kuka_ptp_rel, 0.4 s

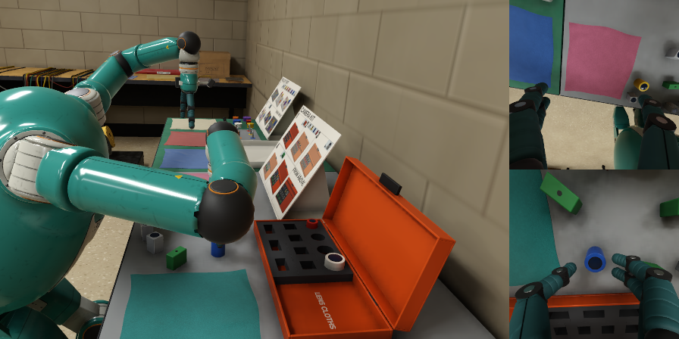R joints 102 63 -60 125 92 -96 3, 416 -129 58, -1 0 -100, 14 99 0, 51, tips 0 -35 145, 12 34 147, -12 34 147. L joints 127 102 -68 118 -63 105 -41, 401 329 231, -1 0 -100, 0 -100 0, 126, tips 0 75 145, 12 -74 147, -12 -74 147. Torso joints 338. Base. Camera 250 -939 518, 27 90 -34, 96 -27 5

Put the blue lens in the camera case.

R: PTP_REL {A1 -1.70, A2 -0.40, A3 -1.08, A4 0.02, A5 -2.34, A6 1.17, A7 -0.22}
R: GRIP(51.4)
